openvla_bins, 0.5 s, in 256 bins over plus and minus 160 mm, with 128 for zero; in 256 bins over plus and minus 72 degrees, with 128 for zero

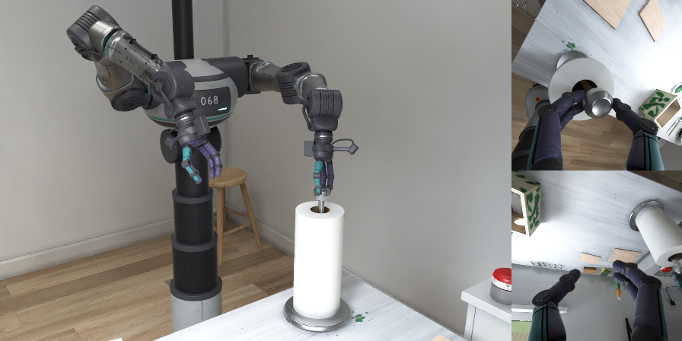R -89 8 989, 36 93 -2, 58 -20 79, 35, tips 0 -23 96, 8 22 96, -8 23 97. L 133 39 1101, -2 100 -1, -40 -2 -91, 26, tips 0 21 97, 8 -17 96, -8 -17 96. Camera 1422, 0 -95 -31

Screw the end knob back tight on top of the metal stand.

128 128 128 128 128 128 106 128 128 128 128 128 128 128 128 128 128 128 129 126 231 125 29 128 124 125 128 131 127 128 131 127
